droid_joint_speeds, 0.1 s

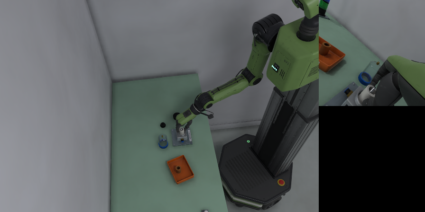R joints -7 5 97 -39 7, 487 -194 81, 24 -1 -97, 97 -6 24, 17, tips 15 23 125, 15 65 126, 7 45 62, -11 43 56. Torso joints 854. Camera 883 552 1478, -21 -55 -81, -89 45 -7

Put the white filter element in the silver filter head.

[0.00, 0.00, 0.00, 0.00, 0.00, 0.75, 0.001, -0.027, 0.000, 0.000, 0.037, 0.000, 0.000, -0.005, 0.015, 0.000, -0.005, 0.010, 0.000]
